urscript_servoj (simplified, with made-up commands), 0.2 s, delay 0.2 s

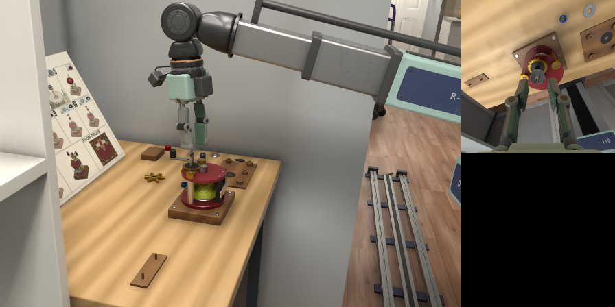R joints 3 101 118 118 4 -108 29, 706 -14 152, -12 7 -99, -51 -86 0, 32. Torso joints 620. Base. Camera 557 847 466, 8 -93 -36, -99 -10 4
servoj([0.0448, 1.7547, 0.118, 0.118, 0.0714, -1.8793, 0.5029])
rq_move(170)
set_torso([0.620])
set_base([0.000, 0.000, 0.0000])

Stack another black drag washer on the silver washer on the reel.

servoj([0.0415, 1.7806, 0.117, 0.117, 0.0626, -1.8804, 0.7216])
set_base([0.000, 0.000, -0.0003])
